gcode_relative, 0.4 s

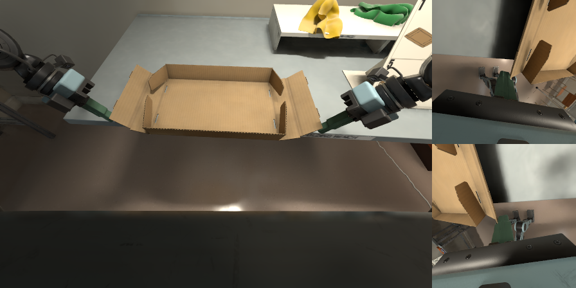R 452 -286 53, 3 49 -87, -5 -87 -49, 0. L 491 298 52, -2 -50 -87, -5 -87 50, 0. Base. Head 0 60. Camera 212 0 386, 50 0 -87, 0 -100 0

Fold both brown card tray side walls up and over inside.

T1 G91 G1 X0.2 Y0.2 Z1.6
T2 G91 G1 X0.4 Y-1.5 Z1.5
